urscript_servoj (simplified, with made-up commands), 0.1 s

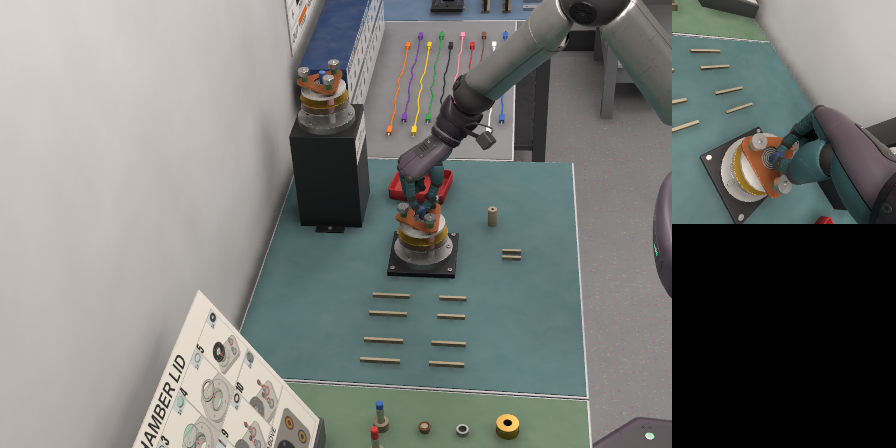R joints -2 40 -25 102 81 44 -113, 572 -55 122, 2 1 -100, 83 56 2, 0, tips 15 38 124, 16 55 125, 6 45 63, -11 43 56, -22 42 51. Torso joints 752. Base. Camera 308 1378 1180, 23 -77 -60, -97 -23 -8
servoj([-0.0289, 0.7068, -0.4410, 1.7772, 1.4083, 0.7717, -1.9685])
rq_move(255)
set_thumb([0.015, 0.038, 0.124])
set_index([0.016, 0.055, 0.125])
set_middle([0.006, 0.045, 0.063])
set_ring([-0.011, 0.043, 0.056])
set_little([-0.022, 0.042, 0.051])
set_torso([0.752])
set_base([0.000, 0.000, 0.0000])

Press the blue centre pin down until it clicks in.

servoj([-0.0300, 0.7046, -0.4432, 1.7769, 1.4045, 0.7726, -1.9644])
set_thumb([0.016, 0.041, 0.124])
set_index([0.017, 0.053, 0.125])
